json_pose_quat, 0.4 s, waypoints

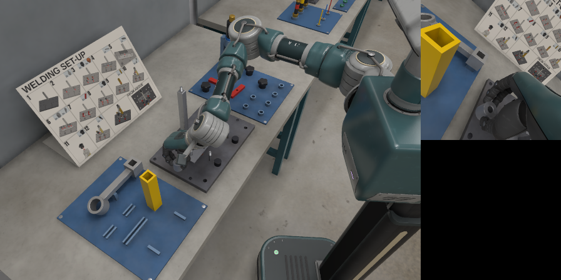R 524 -106 80, 0 0 -100, 87 -49 0, 20, tips 15 29 124, 24 64 125, 6 64 125, -10 42 56, -22 42 51. Base. Camera 399 471 860, 3 -65 -76, -100 -6 1
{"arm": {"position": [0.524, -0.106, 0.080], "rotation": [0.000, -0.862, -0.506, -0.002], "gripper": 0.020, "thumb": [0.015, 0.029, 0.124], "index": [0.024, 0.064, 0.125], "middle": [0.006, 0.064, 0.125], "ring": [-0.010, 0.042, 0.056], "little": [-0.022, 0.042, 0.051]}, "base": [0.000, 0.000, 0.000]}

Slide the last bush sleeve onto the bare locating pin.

{"arm": {"position": [0.494, -0.175, 0.103], "rotation": [0.001, -0.862, -0.506, 0.000], "gripper": 0.006, "thumb": [0.017, 0.047, 0.118], "index": [0.022, 0.054, 0.122], "middle": [0.006, 0.055, 0.122], "little": [-0.021, 0.042, 0.051]}}
